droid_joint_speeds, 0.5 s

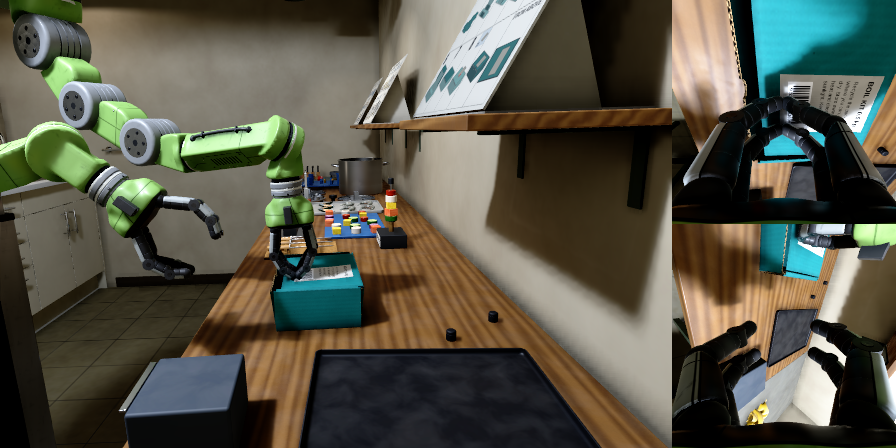R joints -19 -30 68 66 21 -63 2, 587 -3 178, 70 31 -64, 51 41 76, 59, tips 18 -38 147, 18 37 146, -18 37 146, -18 -37 146. L joints -1 36 15 46 35 -113 -118, 654 197 88, 6 3 -100, 91 41 7, 0, tips 18 4 146, 18 -7 146, -18 -7 146, -18 4 146. Torso joints 793. Base. Camera 1040 -554 361, -36 91 -21, 93 36 -3

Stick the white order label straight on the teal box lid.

[0.00, -0.01, 0.00, 0.01, 0.00, 0.00, 0.00, 0.53, 0.000, 0.000, 0.000, 0.000, 0.000, 0.000, 0.000, 0.000, 0.000, 0.000, 0.000, 0.000, 0.10, 0.55, -0.37, -0.48, -0.19, 0.42, -0.29, 1.00, 0.000, 0.000, 0.000, 0.000, 0.000, 0.000, 0.000, 0.000, 0.000, 0.000, 0.000, 0.000, 0.000, 0.000, 0.000, 0.000]
